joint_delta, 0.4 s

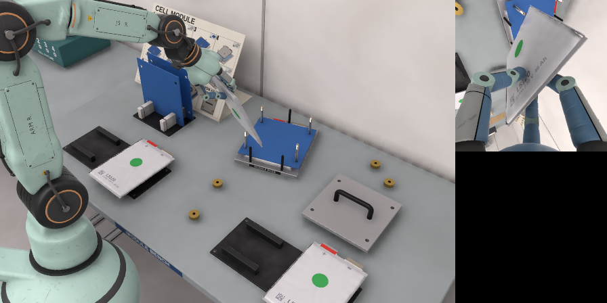R joints 40 -9 119 -11 29 23, 337 -330 300, 33 -49 -80, 49 -64 59, 4, tips 0 -17 145, 5 4 146, -5 5 146. Torso joints 255. Base. Camera -670 -507 991, 74 13 -66, 16 -99 -2

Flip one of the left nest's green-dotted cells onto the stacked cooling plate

R550532630446113484516t500521488i473482476m526483477 B500500500
